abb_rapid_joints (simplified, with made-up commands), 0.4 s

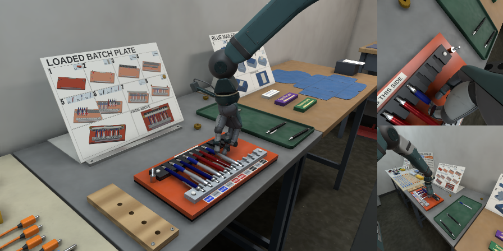R joints 65 55 84 53 119, 305 -478 46, 53 12 -84, -85 17 -50, 8, tips 15 30 124, 15 63 126, 7 43 74. Torso joints 727. Base. Camera 930 -78 460, -69 -58 -42, -66 75 5
MoveAbsJ [65.2,54.9,84.3,53.3,118.9], v10, fine, tool0;
g_MoveTo 8.2;
Set_thumb [15.3,30.2,124.3];
Set_index [15.2,63.5,125.9];
Set_middle [6.6,43.3,73.6];
Set_torso [726.9];
Set_base [0.0,0.0,0.0];

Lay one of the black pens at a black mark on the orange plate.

MoveAbsJ [69.8,46.6,92.8,48.3,107.1], v150, fine, tool0;
g_MoveTo 8.6;
Set_thumb [15.0,29.8,124.1];
Set_index [15.5,63.9,126.1];
Set_middle [6.6,43.4,73.8];
Set_base [0.1,0.0,0.0];
